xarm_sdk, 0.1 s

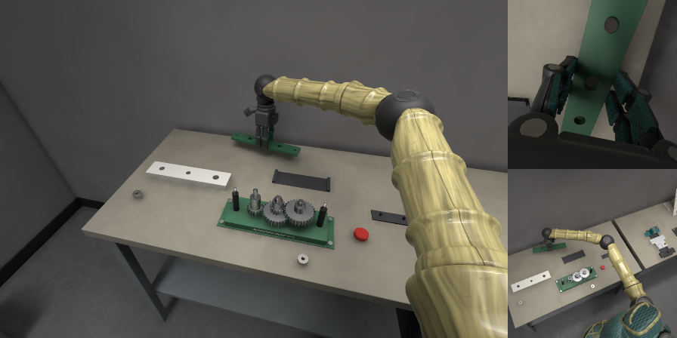R 970 -285 63, 2 -1 -100, 77 -64 2, 50. Base. Head -14 40. Camera 133 -22 647, 74 -19 -65, -25 -97 0
arm.set_servo_cartesian([969.8, -285.0, 63.2, 178.9, -0.2, 50.6])
arm.set_gripper_position(377)
base.move(0.0, 0.0, 0.0)
head.move(-14.5, 40.3)

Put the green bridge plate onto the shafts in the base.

arm.set_servo_cartesian([925.1, -277.0, 90.7, 179.4, -0.1, 52.6])
arm.set_gripper_position(299)
base.move(0.2, 0.0, 0.0)
head.move(-14.4, 40.3)
